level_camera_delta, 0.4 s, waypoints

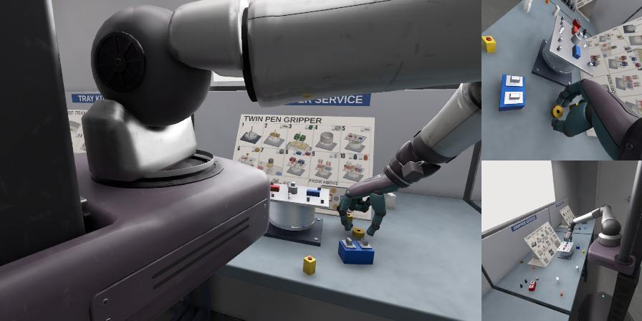R 281 285 543, 0 100 0, -80 0 60, 31, tips 15 24 125, 24 70 125, 6 70 125, -10 40 66, -21 39 60. Base. Camera 311, 0 23 97, 100 -1 0

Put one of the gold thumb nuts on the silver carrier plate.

R500509500500500500476t500506500i500492500m500492500r500500500l500500500 B500500500
